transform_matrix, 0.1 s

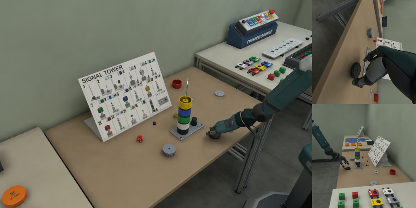R 349 -360 36, -12 -55 -82, 98 -22 0, 47, tips 15 5 124, 15 89 125, 7 44 74. Base. Camera 954 272 827, -34 -72 -61, -91 42 1
matrix: 0.178 0.977 -0.120 0.349 0.804 -0.215 -0.554 -0.360 -0.567 0.002 -0.824 0.036; gripper: 0.047; thumb: 0.015 0.005 0.124; index: 0.015 0.089 0.125; middle: 0.007 0.044 0.074
base: 0.000 0.000 0.000

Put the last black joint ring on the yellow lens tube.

matrix: 0.186 0.974 -0.126 0.347 0.802 -0.224 -0.553 -0.367 -0.567 0.002 -0.824 0.021
